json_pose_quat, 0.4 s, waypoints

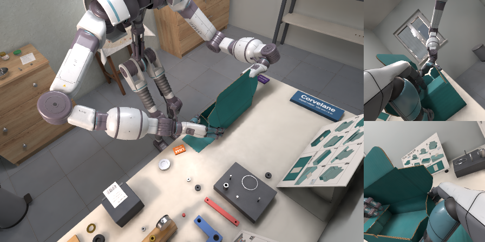R 607 -129 38, 3 89 -46, 100 -3 1, 119, tips 22 -14 150, 30 135 149, 6 131 154. L 632 119 73, 9 -54 -84, 12 84 -53, 54, tips 21 -20 153, 30 -95 155, 5 -95 155. Base. Camera 1032 -675 907, -49 41 -77, 73 68 -10
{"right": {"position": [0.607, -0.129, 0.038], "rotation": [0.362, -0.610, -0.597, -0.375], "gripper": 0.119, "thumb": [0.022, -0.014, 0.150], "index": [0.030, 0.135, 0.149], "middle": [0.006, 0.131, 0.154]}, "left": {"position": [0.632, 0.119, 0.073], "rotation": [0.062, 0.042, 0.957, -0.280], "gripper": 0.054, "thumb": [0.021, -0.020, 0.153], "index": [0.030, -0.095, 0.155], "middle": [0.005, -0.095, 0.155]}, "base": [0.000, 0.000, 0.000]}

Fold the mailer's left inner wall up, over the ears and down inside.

{"right": {"position": [0.606, -0.126, 0.035], "rotation": [0.364, -0.610, -0.598, -0.372], "gripper": 0.113, "thumb": [0.021, -0.008, 0.151], "index": [0.030, 0.130, 0.151], "middle": [0.006, 0.122, 0.155]}, "left": {"position": [0.633, 0.115, 0.067], "rotation": [0.065, 0.038, 0.988, -0.133], "gripper": 0.034, "thumb": [0.022, -0.027, 0.152], "index": [0.030, -0.091, 0.154], "middle": [0.005, -0.092, 0.154]}, "base": [0.000, 0.000, -0.001]}
